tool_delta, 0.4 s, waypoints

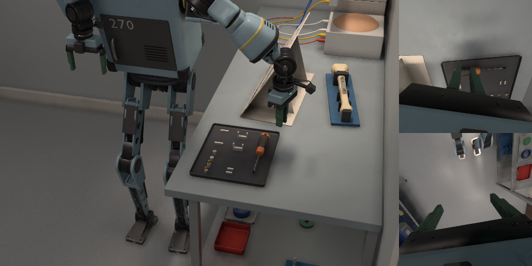R -408 857 1710, 0 100 0, 96 0 -29, 110. L 240 939 1474, 1 100 1, -57 1 -82, 20. Base. Camera 1060, -1 55 83, 100 2 0

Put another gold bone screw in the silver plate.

R500500500500500500500 L438595506499500443500 B500500500
